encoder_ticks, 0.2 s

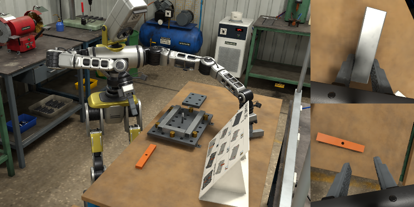R joints 110 20 -98 93 -93 69 -9, 522 0 233, 43 20 -88, 90 -14 41, 42. L joints 82 65 -100 48 -89 64 -103, 485 621 25, 15 17 -97, 99 2 15, 30. Torso joints 430. Base. Camera 1787 -296 915, -86 26 -44, 27 96 4
3302,2280,930,3105,991,2833,1944,42,2983,2783,909,2597,1038,2775,880,30,430,0,0,2048

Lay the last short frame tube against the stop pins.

3302,2281,931,3107,991,2833,1944,42,3036,2815,915,2652,1013,2834,941,15,430,0,0,2048
